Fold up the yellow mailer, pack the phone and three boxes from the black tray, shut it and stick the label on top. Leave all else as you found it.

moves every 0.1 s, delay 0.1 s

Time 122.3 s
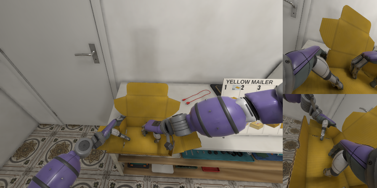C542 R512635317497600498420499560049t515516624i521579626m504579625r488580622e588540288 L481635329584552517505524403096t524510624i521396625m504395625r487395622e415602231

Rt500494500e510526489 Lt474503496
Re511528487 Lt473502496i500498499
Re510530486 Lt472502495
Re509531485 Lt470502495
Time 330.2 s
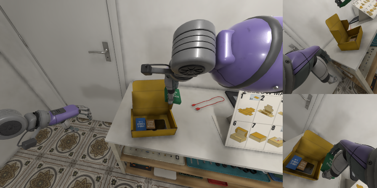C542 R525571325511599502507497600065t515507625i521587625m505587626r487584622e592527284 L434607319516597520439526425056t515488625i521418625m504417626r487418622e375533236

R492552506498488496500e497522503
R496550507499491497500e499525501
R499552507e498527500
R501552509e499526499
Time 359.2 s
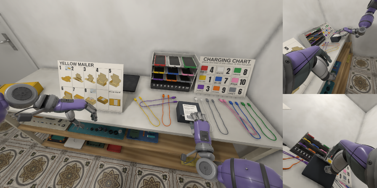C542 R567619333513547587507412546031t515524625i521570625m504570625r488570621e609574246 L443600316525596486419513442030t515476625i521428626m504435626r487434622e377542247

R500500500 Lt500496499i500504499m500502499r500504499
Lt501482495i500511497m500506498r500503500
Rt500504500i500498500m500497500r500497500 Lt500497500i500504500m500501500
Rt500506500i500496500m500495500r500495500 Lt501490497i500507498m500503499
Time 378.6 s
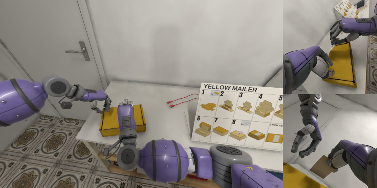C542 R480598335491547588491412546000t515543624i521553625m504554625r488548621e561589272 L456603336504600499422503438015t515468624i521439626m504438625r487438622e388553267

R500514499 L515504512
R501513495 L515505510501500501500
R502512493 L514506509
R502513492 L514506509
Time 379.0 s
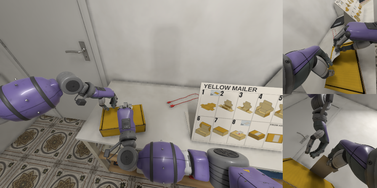C542 R479604334490547588491412546000t515543624i521553625m504554625r488548621e561591270 L462605342501600501422502438015t515468624i521439626m504438625r487438622e393556273

R501513492 L514506508
R501513494 L516506507
R501514494e499502498 L518506505
R500513494 L520506503500500500500
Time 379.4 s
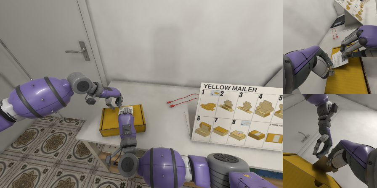C542 R480610331490547588491412546000t515543624i521553625m504554625r488548621e561593268 L469608345501600501422502438015t515468624i521439626m504438625r487438622e398559277

R500512495 L520507503
R500508497 L517509503
L513510502
L508512501e506503504
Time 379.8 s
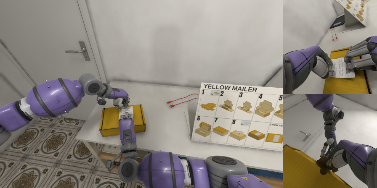C542 R480613330490547588491412546000t515543624i521553625m504554625r488548621e560594267 L476611347501600501422502438015t515468624i521439626m504438625r487438622e403562281

L505513500
L503511499
L502510499
L500507500
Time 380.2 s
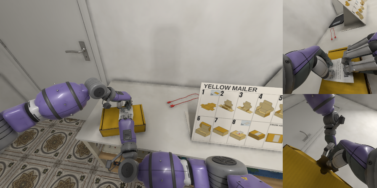C542 R480614330490547588491412546000t515543624i521553625m504554625r488548621e560594267 L479616347501600502422502438015t514468624i521439626m504438625r487438622e405563281

hold
Lt501500501
hold
L500505499
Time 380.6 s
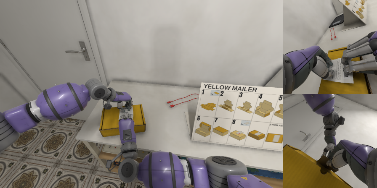C542 R480614330490547588491412546000t515542624i521553625m504553625r488548621e560594267 L479616347501600502422502438014t514467624i521439626m504438625r487438622e405563281

Lt502502501
hold
Rt500509497i500493497m500497499r500499500
Rt500503499i500498499m500499500 Lt502503500
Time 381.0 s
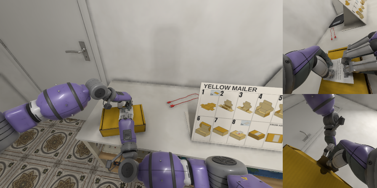C542 R480614330490547588491412546000t515542624i521553625m504553625r488548621e560594267 L479616347501600502422502438014t514467624i521439626m504438625r487438622e405563281

Rt500499500i500501500m500501500r500501500
Rt500499500i500502500m500501500r500502500
Rt500498500i500502500m500502500r500503500 Lt502503501
Rt500498500i500503500m500503500r500503500
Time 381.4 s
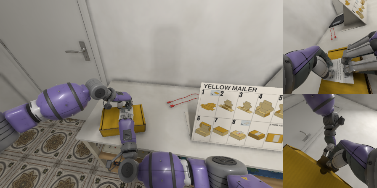C542 R480614330490547588491412546000t515541624i521555625m503555625r488549621e560594267 L479616347501600502422502438014t515468624i521439625m504439625r487438622e405563281

Rt500493500i500506500m500506500r500508500 Li500499500
Rt500489500i500508501m500508500r500512500
Rt500488500r500512500
Rt500491499 Lt502503501
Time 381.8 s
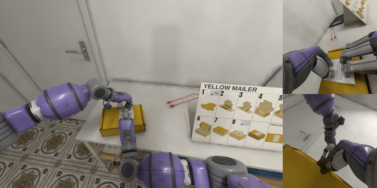C542 R480614330490547588491412546015t515532624i521562625m503562625r488559621e560594267 L479616347501600502422502438014t515468624i521439625m504439625r487438622e405563281

Rt500495499
hold
Rt500499500
Lt502504501
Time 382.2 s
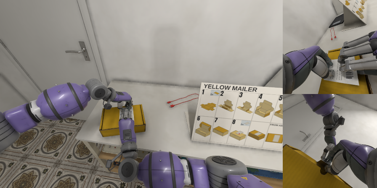C542 R480613330490547588491412546022t515526623i521564626m503564625r488565621e560594267 L479616347501600502422502438014t515468624i521438625m504439625r487438622e405563281

R500501498t500500501
R501501493t500501501 Lm499499500
R502500488
R503500483t500501500
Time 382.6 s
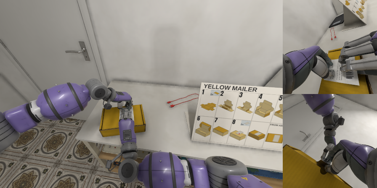C542 R480614328490547588491412546021t515527625i521564626m503564625r488565621e561595266 L479616347501600502422502438016t517469624i521438625m504438625r487438622e405563281

R504500480t499501500
R508496480t499502500 Lt496501501m501500500
R513491481 Lt494500500
R518488486e521495498 Lt494500500
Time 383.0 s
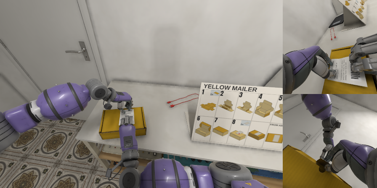C542 R483612321490547588491412546020t515529625i521564626m503564625r488565621e565596263 L479616347501600501422502438018t520470625i521438625m504438625r487438622e405563282

R521487489 Lt493499500
R526486493497501500500 Lt493499500
R532485496494503500500 Lt492498500
R536484500493504501500e531488497 L498506501
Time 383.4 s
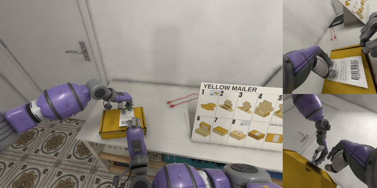C542 R493606316491550586492413549019t515529625i521564626m503564625r488565621e577593261 L479616347502600501422502438017t518469625i521438625m504438625r487438622e405563282

R537485502492504501500e531485497 Lt492499499
R536485502492504501500e530484495 Lt493499499
R534486502493505501500e527484494
R521492502495503500500e516490497
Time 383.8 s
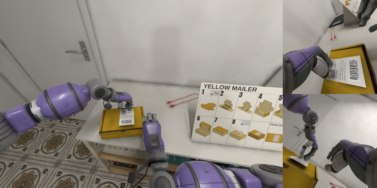C542 R509600316495559580496420559019t515529625i521564626m503564625r488565621e590586259 L479616347501600501422502438015t515468625i521438625m504438625r487438622e405563282

hold
R500500501
hold
Lt496501500
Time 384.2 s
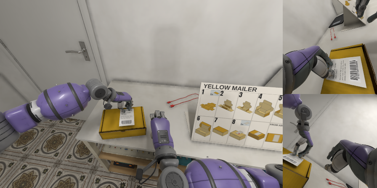C542 R513598316496562578497421562019t515529625i521564626m503564625r488565621e592585259 L479616347502600501422502438015t514468624i521438625m504438625r487438622e405563282

hold
R499501502
Lt497501500
Li500501500
